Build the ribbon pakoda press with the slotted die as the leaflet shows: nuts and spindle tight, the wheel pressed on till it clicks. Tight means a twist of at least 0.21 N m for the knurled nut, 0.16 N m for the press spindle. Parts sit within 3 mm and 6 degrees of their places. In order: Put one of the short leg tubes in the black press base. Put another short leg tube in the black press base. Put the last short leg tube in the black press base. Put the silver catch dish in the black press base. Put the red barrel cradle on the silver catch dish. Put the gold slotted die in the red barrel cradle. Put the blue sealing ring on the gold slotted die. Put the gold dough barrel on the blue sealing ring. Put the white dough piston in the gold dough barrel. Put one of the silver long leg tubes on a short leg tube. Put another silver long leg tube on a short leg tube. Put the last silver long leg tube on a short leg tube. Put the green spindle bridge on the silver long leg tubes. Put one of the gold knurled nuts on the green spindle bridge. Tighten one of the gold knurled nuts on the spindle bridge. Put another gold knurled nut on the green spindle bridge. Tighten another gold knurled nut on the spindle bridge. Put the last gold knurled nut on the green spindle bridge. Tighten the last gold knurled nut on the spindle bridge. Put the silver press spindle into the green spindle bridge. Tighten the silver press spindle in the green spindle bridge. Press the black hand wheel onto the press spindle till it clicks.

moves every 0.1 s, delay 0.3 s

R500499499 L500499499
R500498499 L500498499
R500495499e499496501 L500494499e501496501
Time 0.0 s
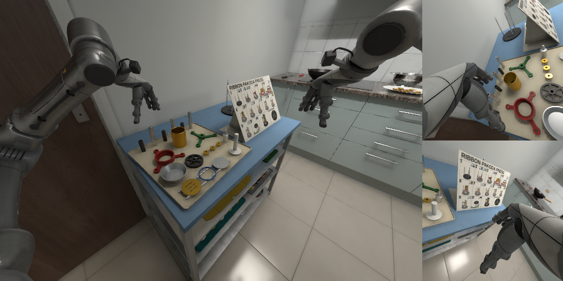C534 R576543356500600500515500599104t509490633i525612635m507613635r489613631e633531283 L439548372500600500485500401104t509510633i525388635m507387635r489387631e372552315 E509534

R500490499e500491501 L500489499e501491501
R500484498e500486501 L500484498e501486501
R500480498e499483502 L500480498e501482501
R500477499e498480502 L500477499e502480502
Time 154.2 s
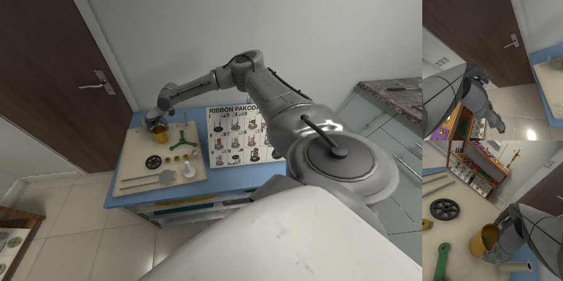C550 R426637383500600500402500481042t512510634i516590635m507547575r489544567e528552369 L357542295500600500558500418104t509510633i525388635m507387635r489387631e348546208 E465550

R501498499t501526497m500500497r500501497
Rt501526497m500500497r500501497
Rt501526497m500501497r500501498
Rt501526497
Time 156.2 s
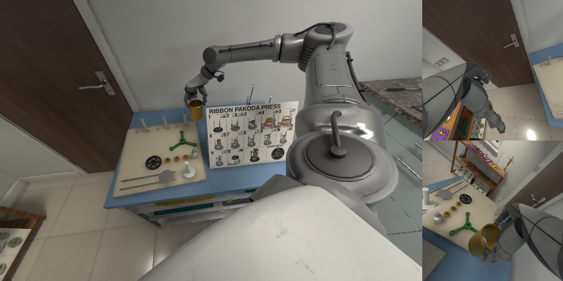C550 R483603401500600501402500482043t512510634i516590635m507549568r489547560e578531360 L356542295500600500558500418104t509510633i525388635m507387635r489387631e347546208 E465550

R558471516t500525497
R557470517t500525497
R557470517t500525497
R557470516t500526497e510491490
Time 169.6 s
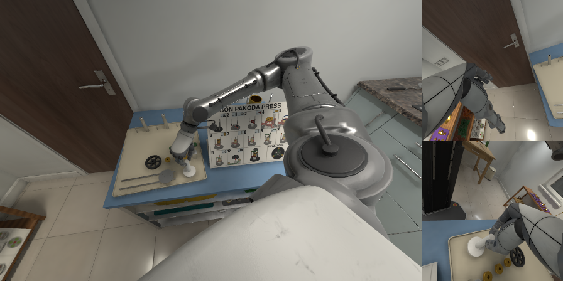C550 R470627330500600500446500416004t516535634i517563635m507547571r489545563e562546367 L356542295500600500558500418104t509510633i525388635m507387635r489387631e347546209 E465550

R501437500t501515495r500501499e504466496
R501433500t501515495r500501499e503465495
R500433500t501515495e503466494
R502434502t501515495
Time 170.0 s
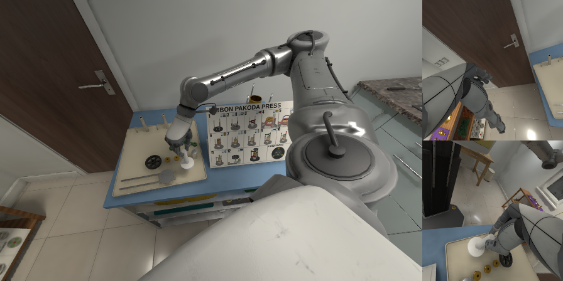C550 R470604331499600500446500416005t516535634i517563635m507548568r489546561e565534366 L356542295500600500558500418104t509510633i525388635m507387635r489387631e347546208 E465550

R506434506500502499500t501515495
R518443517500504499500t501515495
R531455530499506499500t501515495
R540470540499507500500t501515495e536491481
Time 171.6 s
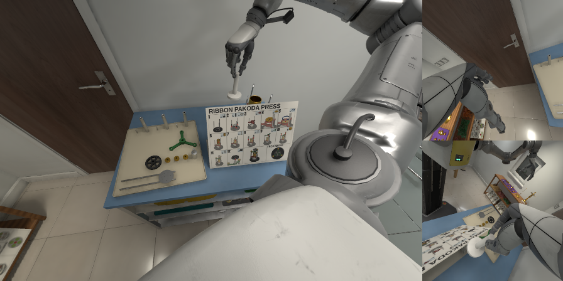C550 R525559389498600500417499444005t516535634i517563635m507548568r489546560e601518342 L356542296500600500558500418104t509510633i525388635m507387635r489387631e347546208 E465550

R547499547501509499500t501515495
R546507546501508498500t501515495
R542519542501508498500t501515495
R532536532501506498500t501515495
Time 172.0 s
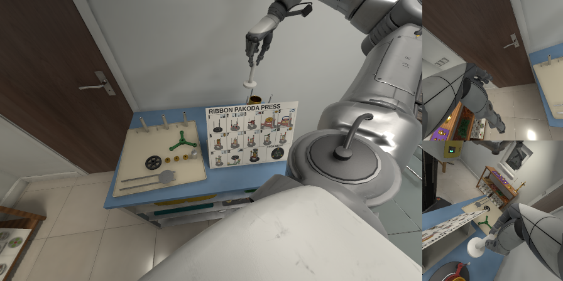C550 R545559410498600500410498457005t516535634i517563635m507548568r489546560e598519345 L356542296500600500558500418104t509510633i525388635m507387635r489387631e347547208 E465550

R521548520501505499500t501515495
R511549509t501515495
R505542501t501515495e499511503
R501531497t501515495
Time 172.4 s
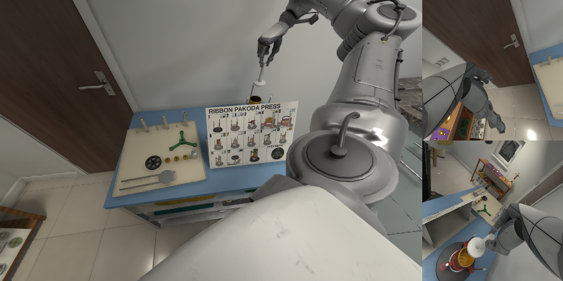C550 R559572424499600499406499465005t516535634i517563635m507548568r489546560e592526351 L356542295500600500558500418104t509510633i525388635m507387635r489387631e347546208 E465550

R500520497501500499500t501515495
R500510498t501515495
R500502499t501515495
Rt501515495
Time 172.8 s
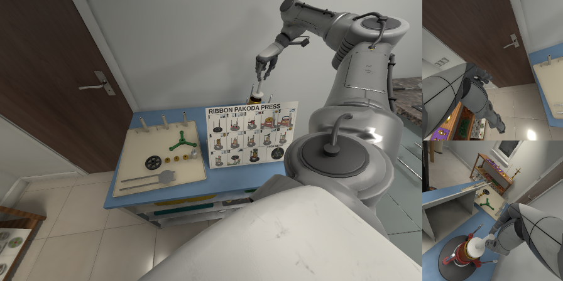C550 R560587425500600500406500466005t516535634i517563635m507548568r489546560e592529352 L356542295500600500558500418104t509510633i525388635m507387635r489387631e347546208 E465550

Rt501515495
Rt501515495
Rt501515495
R499498497t501515495
Rt501515495
Rt501515495
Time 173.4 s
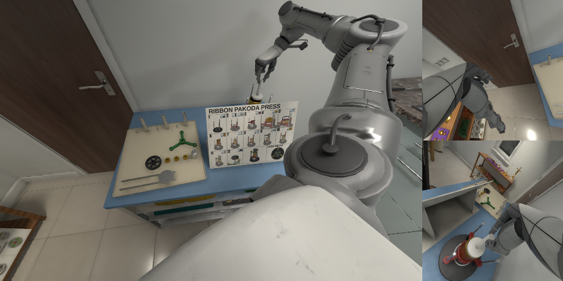C550 R560588425500600500406500466005t516535634i517563635m507548568r489546560e592530352 L356542295500600500558500418104t509510633i525388635m507387635r489387631e347546208 E465550

R499498498t501515495
Rt501515495
Rt501515495
R500499499t501515495
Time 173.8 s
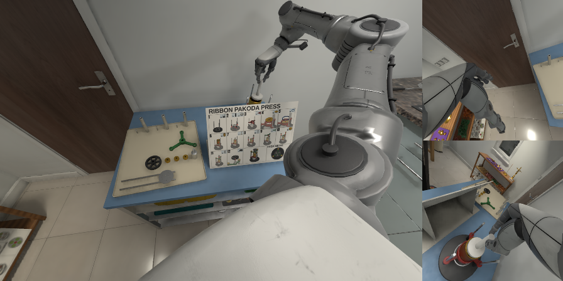C550 R560588425500600500406500466005t516535634i517563635m507548568r489546560e593529352 L356542295500600500558500418104t509510633i525388635m507387635r489387631e347546208 E465550

R500501499499500502500t501515495
R499503499499500503500t501515495
R499504499t501515495
R499504499t501515495
R499503498t501515495
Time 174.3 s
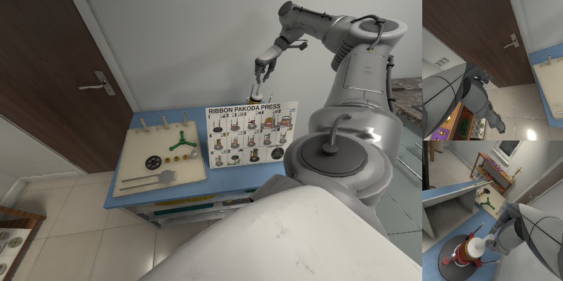C550 R560588425498600499406498466005t516535634i517563635m507548568r489546560e592530352 L356542295500600500558500418104t509510633i525388635m507387635r489387631e347546208 E465550

R499502498t501515495
R500502498t501515495
R500503498t501515495
R500503498t501515495
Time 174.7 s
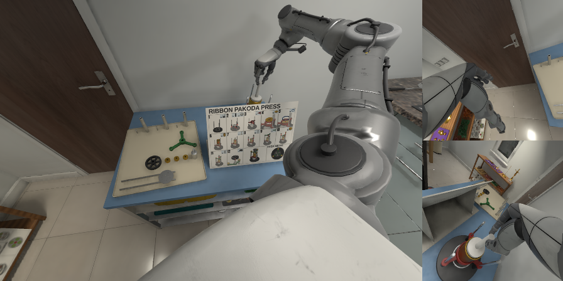C550 R559591425497600499406497466005t516535634i517563635m507548568r489546560e592531353 L356542295500600500558500418104t509510633i525388635m507387635r489387631e347546208 E465550

R500503498t501515495
Rt501515495
R499499498t501515495
Rt501515495
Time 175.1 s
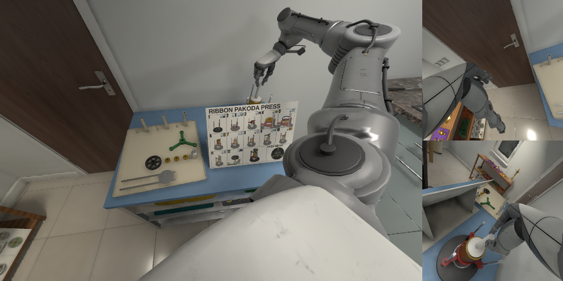C550 R559593425497600499406497466005t516535634i517563635m507548568r489546560e592532353 L356542295500600500558500418104t509510633i525388635m507387635r489387631e347546208 E465550

Rt501515495
R500499499t501515495
R500505499t501515495
R500513498499500500500t501515495
R500522498t501515495
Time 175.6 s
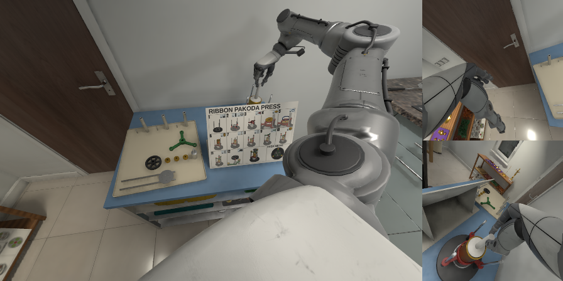C550 R559593425497600499406497466005t516535634i517563635m507548568r489546560e592532353 L356542295500600500558500418104t509510633i525388635m507387635r489387631e347546208 E465550

R500527498t501515495
R499528498t501515495
R500526498t501515495
R500521498t501515495
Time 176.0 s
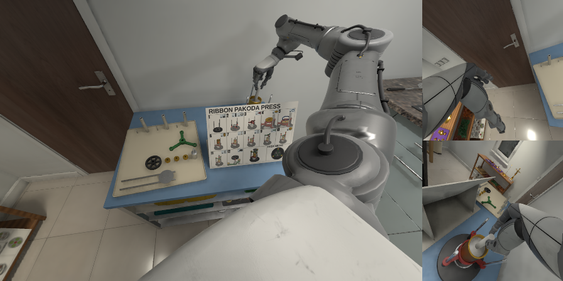C550 R559601425497600498406497466005t516535634i517563635m507548568r489546560e591536354 L356542295500600500558500418104t509510633i525388635m507387635r489387631e347546208 E465550

R500514498t501515495
R500506498t501515495
Rt501515495
Rt501515495
